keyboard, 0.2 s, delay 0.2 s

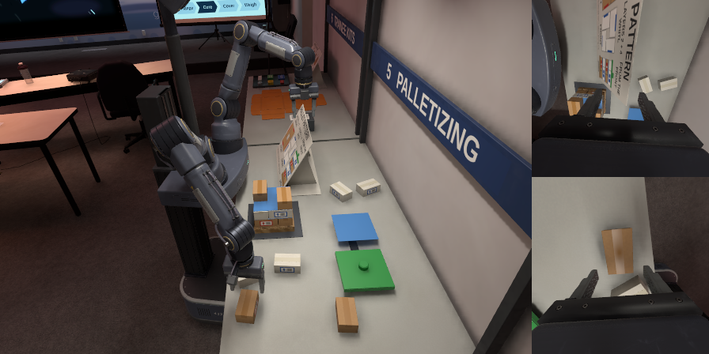R -117 844 636, 0 100 0, -99 0 15, 82. L 116 558 1251, 0 100 0, 100 0 1, 66. Base. Camera 919, -4 57 82, 100 7 0

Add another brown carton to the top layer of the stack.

R> f5
